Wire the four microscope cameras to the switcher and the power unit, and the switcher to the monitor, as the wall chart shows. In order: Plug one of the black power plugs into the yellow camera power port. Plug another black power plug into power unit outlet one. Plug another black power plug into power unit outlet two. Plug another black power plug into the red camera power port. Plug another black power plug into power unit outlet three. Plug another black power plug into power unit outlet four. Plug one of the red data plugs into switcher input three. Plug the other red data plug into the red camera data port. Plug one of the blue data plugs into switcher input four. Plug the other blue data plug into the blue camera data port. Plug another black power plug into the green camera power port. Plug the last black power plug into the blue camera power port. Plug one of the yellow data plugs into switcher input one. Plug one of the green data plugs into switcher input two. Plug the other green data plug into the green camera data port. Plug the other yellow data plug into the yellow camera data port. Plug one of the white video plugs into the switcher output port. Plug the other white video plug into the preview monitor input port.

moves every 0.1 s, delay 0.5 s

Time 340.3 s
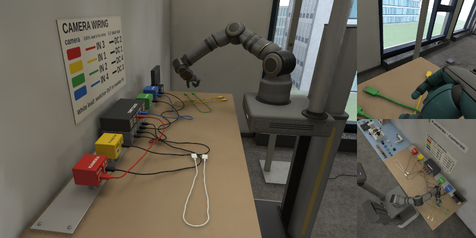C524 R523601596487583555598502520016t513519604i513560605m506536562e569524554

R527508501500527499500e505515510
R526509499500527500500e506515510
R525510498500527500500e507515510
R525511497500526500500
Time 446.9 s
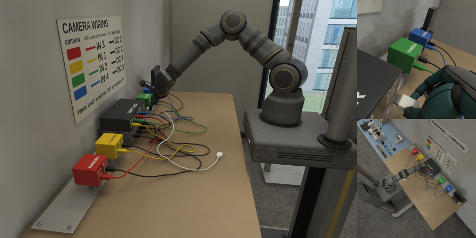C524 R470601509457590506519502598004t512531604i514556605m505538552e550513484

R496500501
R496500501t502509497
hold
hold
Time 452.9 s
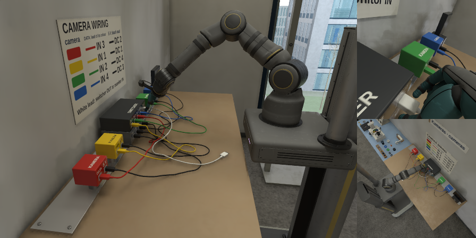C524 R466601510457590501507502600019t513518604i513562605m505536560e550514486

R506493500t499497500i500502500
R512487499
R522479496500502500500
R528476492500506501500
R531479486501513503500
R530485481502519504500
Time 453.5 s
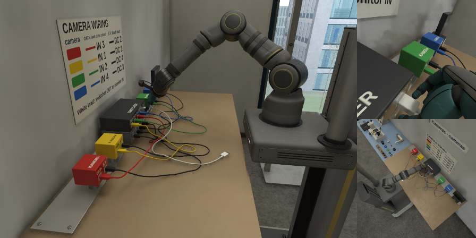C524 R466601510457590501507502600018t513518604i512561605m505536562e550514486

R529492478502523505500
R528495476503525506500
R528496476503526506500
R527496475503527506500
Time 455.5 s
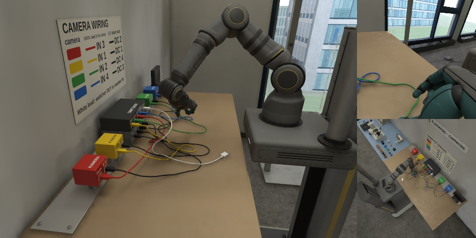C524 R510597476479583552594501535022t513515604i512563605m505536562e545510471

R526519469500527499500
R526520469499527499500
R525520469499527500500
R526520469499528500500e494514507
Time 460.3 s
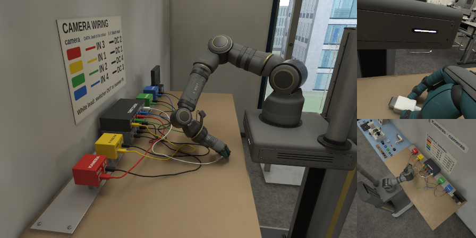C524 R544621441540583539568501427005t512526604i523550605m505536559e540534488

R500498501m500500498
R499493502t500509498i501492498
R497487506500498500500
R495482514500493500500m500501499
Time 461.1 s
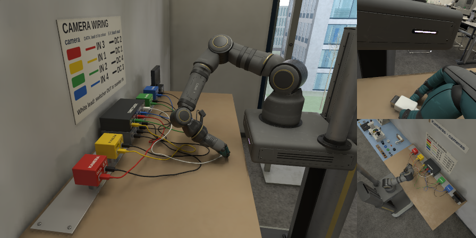C524 R543620442540583539568501427008t515525604i513553605m505537554e541533489

R493486541500479499500t501515495i503485494
R495490544500481499500t501517494i503484494
R497493546501482499500t501520493i503482493
R498496547501484500500t501521492i503481492e512491511
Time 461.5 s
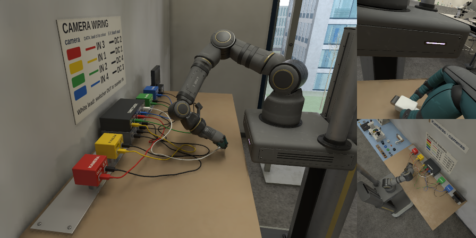C524 R541614449535583544577501436008t514525604i513553605m505538553e542530489

R498496546501484500500
R498496546500485500500
R498496544500485500500i502480491
R499497541500486500500
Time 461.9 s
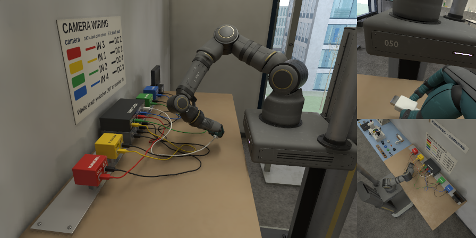C524 R539610463524583550589501455007t514525604i513552605m505538553e546525490

R499497536501488500500t502516495i500484494m500500499
R499498528501491500500t503513496i499486495
R499498520501493500500t503507498i499492497
Rt502508498
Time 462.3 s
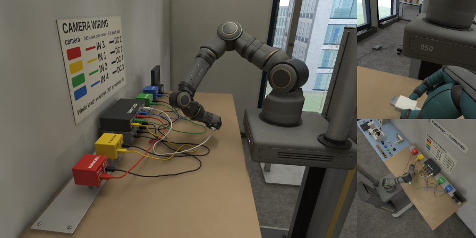C524 R538609478516583554595501470007t513526604i516552605m505538553e550522493

R500500506
hold
R500500501
hold
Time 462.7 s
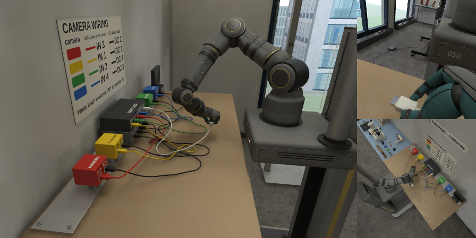C524 R538608487510582556598501481008t514525604i513552605m505538552e553519495

hold
B500499500
B501491500
B503478501
B506463501
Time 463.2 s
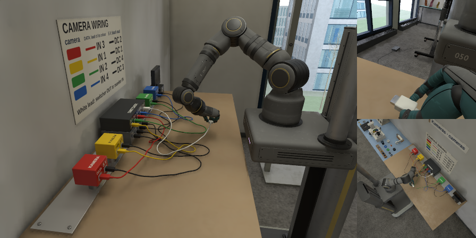C524 R538608489509582556599501483008t515524604i513552605m505538552e553519495

R500500504499500500500 B508451502
B509442502
B510436502
B510434502
Rt499509497i501492498 B510437502
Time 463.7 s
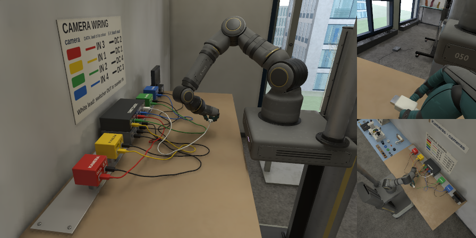C524 R538608496508582556599501483008t515524604i513552605m505538552e553519503

B509443502
B507452502
B505464501
B503478500
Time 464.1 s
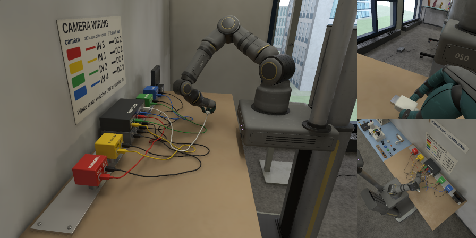C524 R537608521508583556599501484008t515524604i513552605m505538552e553519528

hold
hold
hold
hold
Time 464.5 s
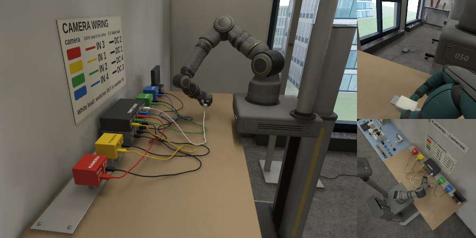C524 R536608540508583556599501484008t513525604i513553605m505538552e552519544

hold
R500500507500499500500
R499500513500497500500
R499500524500494500500
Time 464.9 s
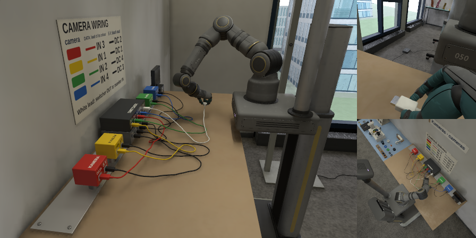C524 R537608543508583556599501484008t513525604i513553605m505538552e552519550

R498500533500492500500
R499500539500491500500
R499499543500490500500
R499499544500490500500
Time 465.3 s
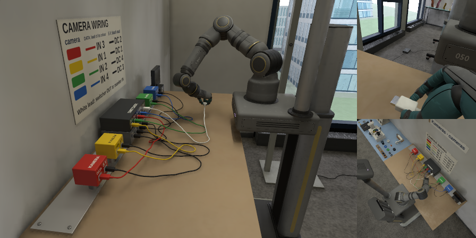C524 R537608545507583556599501485008t513525604i513553605m505538552e553519550

R499499545500489500500e515495509
R498500545500489500500t501508498e515497509
R497499545500487500500t501510497i502489496e514497508
R494500544500484500500t501512496i502486495
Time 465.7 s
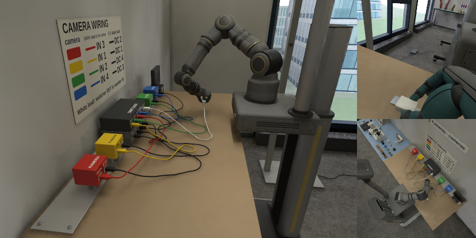C524 R536609556503583556600501494008t513525604i513553605m505538552e556517552

R492500544501481500500t501515495i502484494
R491501544501479500500t502517494i503483493
R490502544501477501500t502519493i503481492
R490502545500477501500t502520493i504480492
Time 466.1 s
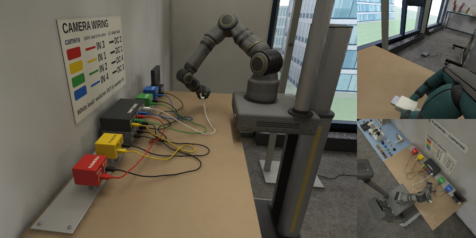C524 R535608568497583556600501504008t513525604i513553605m505538552e559516554

R489502544500476500500
R487502541500476500500e514498506
R486502536500475500500
R483503531500474500500t507519493i493481491
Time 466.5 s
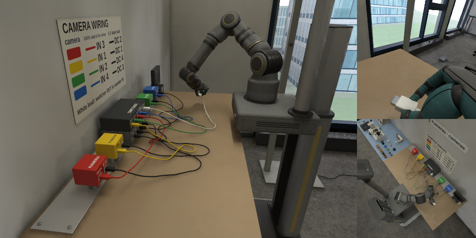C524 R532609583485583554597501525007t514525604i513552605m505538552e564514555

R481503526500474500500t510519493
R479503523500474501500t512519493i494480490
R478503522500474501500
R478502522500474501500i499480491
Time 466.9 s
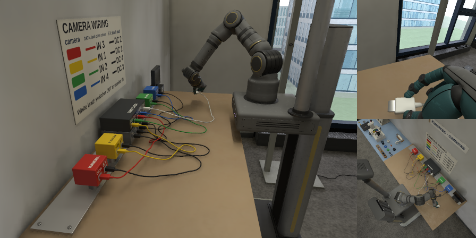C524 R528610596472583549588501548004t509527603i524549604m505538552e568513557

R478502522500474501500i502482492
R476502520500473500500t500521492
R472503517500473500500i498480491e507507508
R468503515500473500500
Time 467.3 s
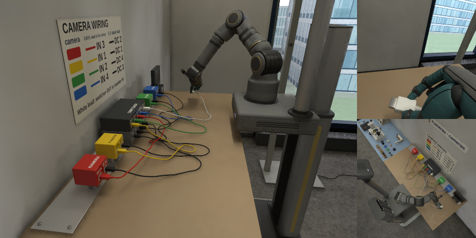C524 R522611604460583539571501570007t516525604i515551605m505538552e570513558

R465503513500474501500i497479490
R465503511500476501500t504521492i494478489
R467502509500479501500
R474502506500483501500t505521492i501481492
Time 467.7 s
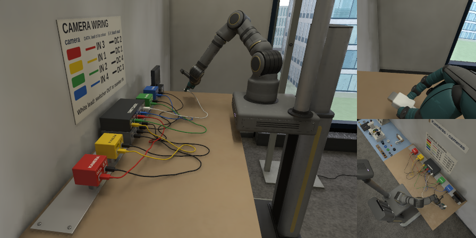C524 R514611610451583527549501587007t518525604i520551605m505538552e572514559

R480501505500488500500t501521492i503483493
R488501503500492500500
Rt496514496i502489496
Rt494508498i501494498
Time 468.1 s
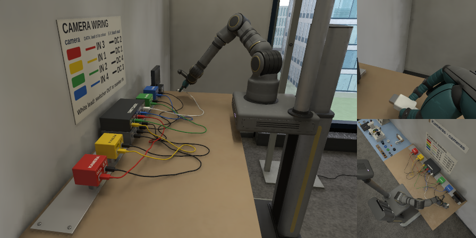C524 R504612613446583515528501596007t518525604i514551605m505538552e573516561

hold
Rt495508498
hold
hold
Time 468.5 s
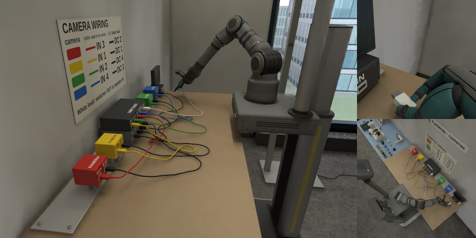C524 R498613615444583507515501599006t522526604i513551605m505537552e572519563

hold
hold
R495500501501499498500
R490501503502497496500
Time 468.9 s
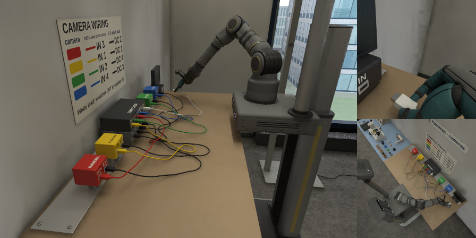C524 R498613615444583507514501599008t516525604i513553605m505537552e572519563

R481503505504493493500
R475504507505491491500
R472503506505492491500
R473502505504494493500
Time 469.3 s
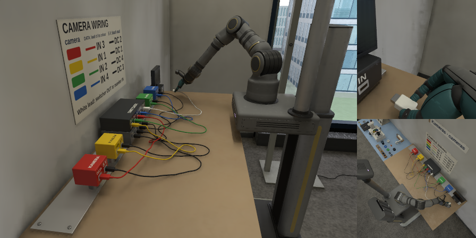C524 R498613615444583507514501599008t515525604i513553605m505537552e571519563

R478501504e485511498
R483501503
hold
hold
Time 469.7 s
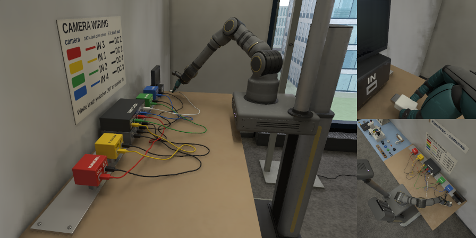C524 R492614617451587507506496600008t515525604i513553605m505537552e565522561

Rt498508498i501491498
hold
hold
hold
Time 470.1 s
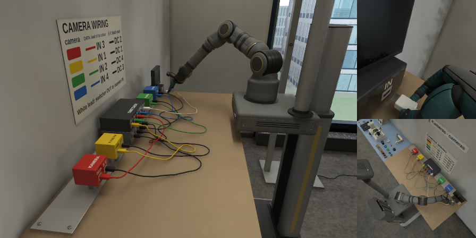C524 R486615618454588507504494600008t515525604i513553605m505537552e561525561

R499499499499502502500
R499499499498503503500
R498499499497504503500
R498500500
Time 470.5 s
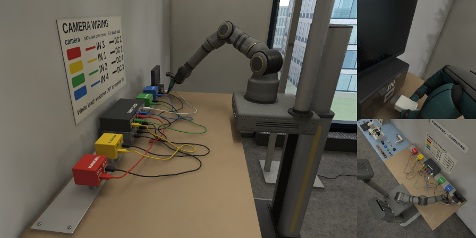C524 R485615618454588507504494600008t514525604i513553605m505537552e561525561

R497500500
R497500500500501501500
R497499500
R496499501
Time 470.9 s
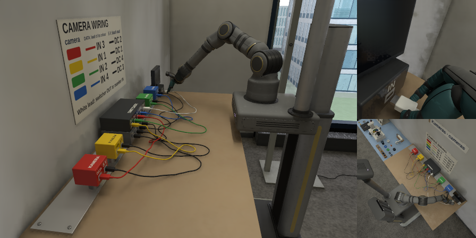C524 R485615618452587507506495600008t513525604i513552605m505537552e561525561

R496499501
R496499501
R496499501
hold
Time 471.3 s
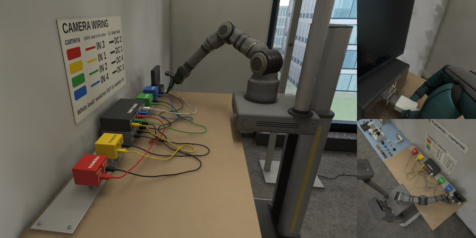C524 R484615618451587507508497600008t513525604i513552605m505537552e561525561

R497500500
Rt502511497i502489496
Rt503513496i502486495
Rt504515495i503484494
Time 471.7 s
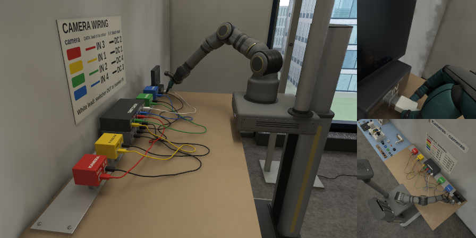C524 R483615618451587507508496600008t513525604i513553605m505537552e560526561

Rt504517494i503483493
Rt504519493i504481492
Rt504520493i504480491
R499500499i503479491
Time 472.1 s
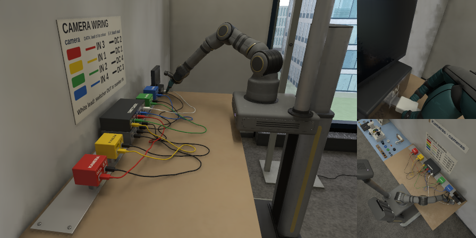C524 R483614618451587507508496600008t512525604i513552605m505537552e560526561

R500500498t505519493
R502500498
R505500500t507513496i501486495
Rt505508498i501493498
